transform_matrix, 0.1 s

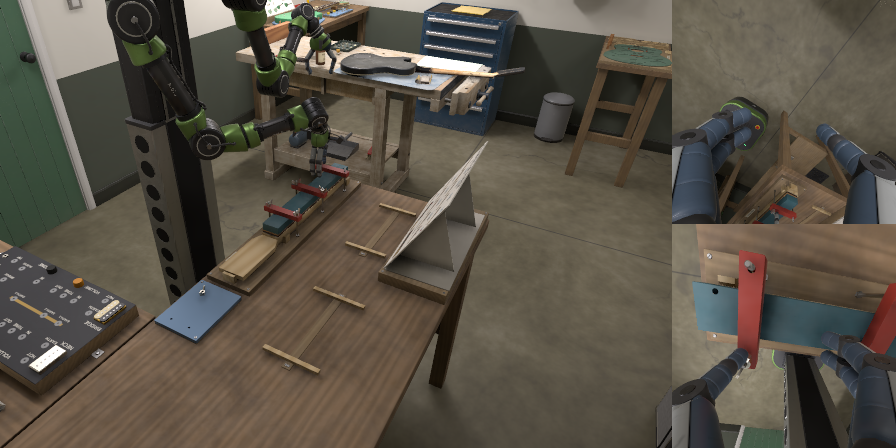R 361 218 982, 0 0 -100, 26 -96 1, 80, tips 0 -49 145, 12 49 147, -12 48 147. L 79 701 1147, 0 0 -100, 87 50 0, 71, tips 0 45 145, 12 -43 146, -12 -44 146. Base. Camera 1129 -1088 1787, -39 72 -57, 88 48 2
right matrix: 0.965 0.263 0.004 0.361 0.263 -0.965 -0.005 0.218 0.003 0.006 -1.000 0.982; gripper: 0.080; thumb: 0.000 -0.049 0.145; index: 0.012 0.049 0.147; middle: -0.012 0.048 0.147
left matrix: -0.498 0.867 -0.003 0.079 0.867 0.498 0.002 0.701 0.003 -0.001 -1.000 1.147; gripper: 0.071; thumb: 0.000 0.045 0.145; index: 0.012 -0.043 0.146; middle: -0.012 -0.044 0.146
base: 0.000 0.000 0.000

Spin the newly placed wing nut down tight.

right matrix: 0.965 0.264 0.003 0.361 0.264 -0.965 -0.008 0.209 0.000 0.008 -1.000 0.981; gripper: 0.075; thumb: 0.000 -0.044 0.145; index: 0.012 0.048 0.147
left thumb: 0.000 0.046 0.145; middle: -0.012 -0.043 0.146
